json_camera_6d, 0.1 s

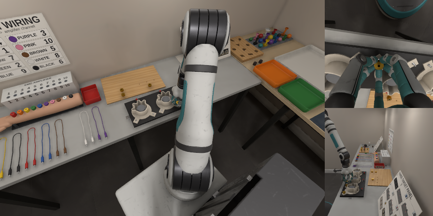R 97 -35 984, -8 57 81, -94 -32 13, 19, tips 0 -18 147, 16 -6 147, 10 14 147, -10 14 146, -16 -5 146. Base. Head -37 54. Camera 816, 0 -59 -81
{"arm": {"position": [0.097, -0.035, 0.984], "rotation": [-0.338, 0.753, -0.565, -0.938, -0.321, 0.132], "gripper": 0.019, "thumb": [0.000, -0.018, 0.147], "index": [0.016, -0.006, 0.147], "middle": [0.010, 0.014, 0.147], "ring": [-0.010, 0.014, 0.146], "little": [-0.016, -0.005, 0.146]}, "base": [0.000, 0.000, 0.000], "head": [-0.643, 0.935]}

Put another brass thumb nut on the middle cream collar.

{"arm": {"position": [0.096, -0.032, 0.988], "rotation": [-0.338, 0.754, -0.563, -0.938, -0.322, 0.132], "gripper": 0.004, "thumb": [0.000, -0.006, 0.141], "index": [0.002, 0.000, 0.138], "middle": [0.003, 0.000, 0.139], "ring": [-0.004, 0.002, 0.139], "little": [-0.002, 0.000, 0.138]}, "base": [0.000, 0.000, 0.000], "head": [-0.640, 0.933]}
